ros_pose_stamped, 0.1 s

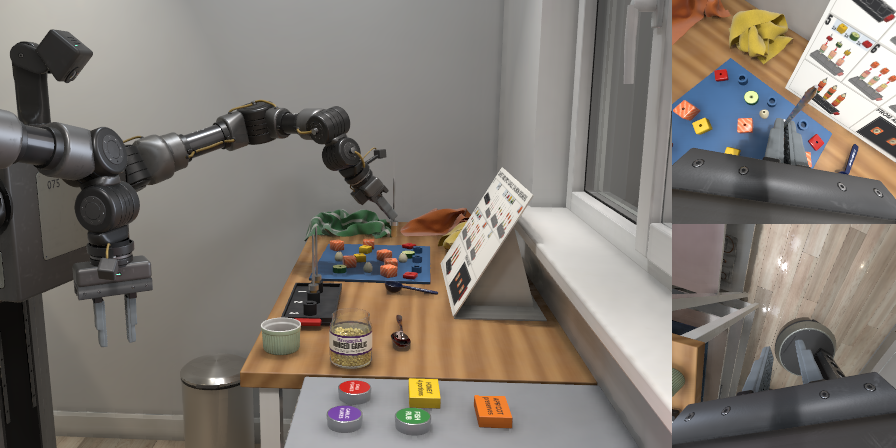R 400 -268 102, 0 0 -100, -71 -71 0, 32. L 642 570 151, 52 39 -76, 60 -80 0, 4. Base. Camera 1057 -1172 511, -30 93 -21, 95 31 0
right_pose: {position: {x: 0.4001, y: -0.2679, z: 0.1022}, orientation: {x: 0.924, y: -0.383, z: -0.001, w: 0.001}}
right_gripper: {position: 0.0322}
left_pose: {position: {x: 0.6423, y: 0.5700, z: 0.1508}, orientation: {x: -0.890, y: -0.297, z: -0.328, w: 0.112}}
left_gripper: {position: 0.0037}
base: {forward: 0.0000, left: 0.0000, turn_left: 0.000}

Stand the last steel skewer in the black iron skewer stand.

right_pose: {position: {x: 0.4000, y: -0.2680, z: 0.1022}, orientation: {x: 0.924, y: -0.383, z: 0.000, w: 0.001}}
left_pose: {position: {x: 0.6365, y: 0.5117, z: 0.1548}, orientation: {x: -0.899, y: -0.272, z: -0.327, w: 0.099}}
left_gripper: {position: 0.0000}
base: {forward: -0.0001, left: 0.0000, turn_left: 0.000}
